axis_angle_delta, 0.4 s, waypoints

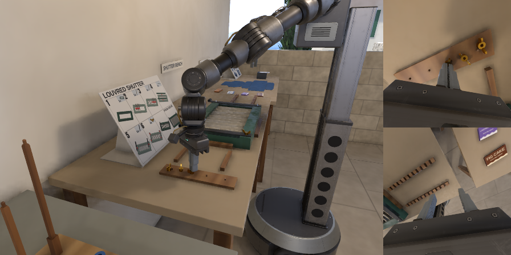R 371 -472 240, 0 0 -100, -29 -96 0, 54. L 421 710 33, 0 0 -100, 78 -62 0, 2. Base. Camera 188 1357 446, 32 -87 -37, -94 -34 0

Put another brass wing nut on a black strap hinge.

right position: 0.0 0.0 0.0
left position: 0.0 0.0 0.0; rotation: 0.97 -0.14 -0.20 0.1; gripper: 2.2
base: 0.0 0.0 0.0
